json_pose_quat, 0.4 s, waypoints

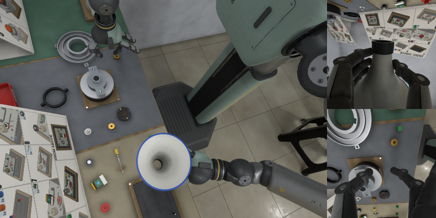R 457 -142 113, 0 0 -100, -100 0 0, 36, tips 0 -27 145, 23 103 129, 0 26 146, -23 102 129. L 427 281 175, 89 -44 -12, 45 89 4, 38, tips 0 29 145, 23 -25 146, 0 -26 146, -23 -33 146. Base. Camera 550 296 766, -30 -26 -92, -92 35 20
{"right": {"position": [0.457, -0.142, 0.113], "rotation": [0.000, 0.707, -0.707, 0.001], "gripper": 0.036, "thumb": [0.000, -0.027, 0.145], "index": [0.023, 0.103, 0.129], "middle": [0.000, 0.026, 0.146], "ring": [-0.023, 0.102, 0.129]}, "left": {"position": [0.427, 0.281, 0.175], "rotation": [0.649, 0.185, 0.724, -0.141], "gripper": 0.038, "thumb": [0.000, 0.029, 0.145], "index": [0.023, -0.025, 0.146], "middle": [0.000, -0.026, 0.146], "ring": [-0.023, -0.033, 0.146]}, "base": [0.000, 0.000, 0.000]}

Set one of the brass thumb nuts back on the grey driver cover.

{"right": {"position": [0.415, -0.187, 0.068], "rotation": [0.003, 0.707, -0.707, 0.001], "gripper": 0.037, "middle": [0.000, 0.027, 0.146]}, "left": {"position": [0.427, 0.282, 0.174], "rotation": [0.650, 0.186, 0.723, -0.143], "gripper": 0.024, "thumb": [0.000, 0.020, 0.142], "index": [0.023, -0.020, 0.145], "middle": [0.000, -0.018, 0.144], "ring": [-0.023, -0.028, 0.146]}}
